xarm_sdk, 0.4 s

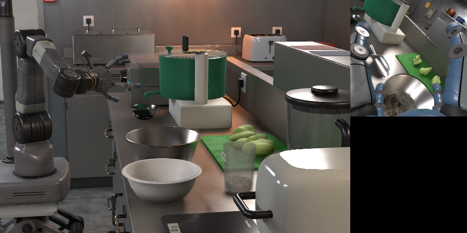R 308 -92 1159, 70 71 -7, 68 -70 -24, 126, tips 0 -73 123, 72 0 123, 0 72 123, -72 0 123. Camera 212 -1912 1456, 14 96 -23, 99 -15 0
arm.set_servo_cartesian([308.0, -92.0, 1159.1, -106.8, -75.8, -28.5])
arm.set_gripper_position(850)
arm.move_thumb(0.0, -72.5, 123.2)
arm.move_index(72.4, 0.0, 123.3)
arm.move_middle(0.0, 72.4, 123.3)
arm.move_ring(-72.4, 0.0, 123.3)

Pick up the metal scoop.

arm.set_servo_cartesian([316.2, -70.6, 1149.9, -126.8, -75.7, -9.8])
arm.set_gripper_position(737)
arm.move_thumb(0.0, -60.5, 123.2)
arm.move_index(60.4, 0.0, 123.3)
arm.move_middle(0.0, 60.4, 123.3)
arm.move_ring(-60.4, 0.0, 123.3)
